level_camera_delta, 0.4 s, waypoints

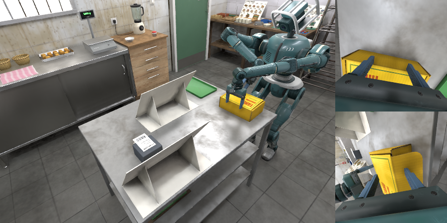R 473 710 1163, -58 65 -49, 49 76 43, 71. L 381 726 1016, 0 100 -1, -65 0 76, 90. Base. Camera 1634, -4 60 80, 100 6 0

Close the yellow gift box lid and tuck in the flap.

R492484494498501502499 L501501504501502499501 B500500500
